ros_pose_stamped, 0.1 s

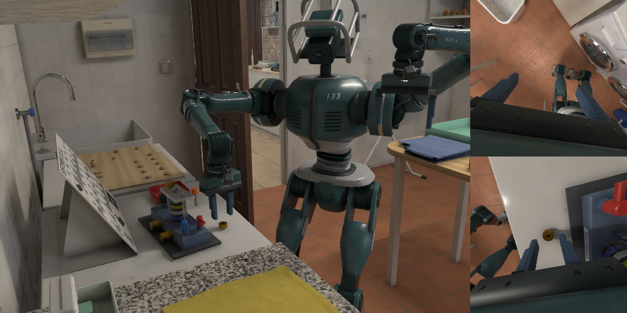R 529 -120 901, 0 0 -100, 89 -45 0, 40. L 319 313 1157, 0 0 -100, 0 -100 0, 110. Base. Camera 1408 499 1411, -80 -52 -30, -53 85 -5
right_pose: {position: {x: 0.5293, y: -0.1198, z: 0.9009}, orientation: {x: -0.853, y: -0.523, z: 0.002, w: 0.000}}
right_gripper: {position: 0.0397}
left_pose: {position: {x: 0.3191, y: 0.3129, z: 1.1570}, orientation: {x: -1.000, y: -0.001, z: 0.000, w: 0.000}}
left_gripper: {position: 0.1100}
base: {forward: 0.0000, left: 0.0000, turn_left: 0.000}

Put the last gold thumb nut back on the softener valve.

right_pose: {position: {x: 0.5293, y: -0.1193, z: 0.9002}, orientation: {x: -0.851, y: -0.525, z: 0.002, w: 0.000}}
left_pose: {position: {x: 0.3189, y: 0.3129, z: 1.1570}, orientation: {x: -1.000, y: -0.001, z: 0.000, w: 0.000}}
base: {forward: -0.0001, left: 0.0000, turn_left: 0.000}
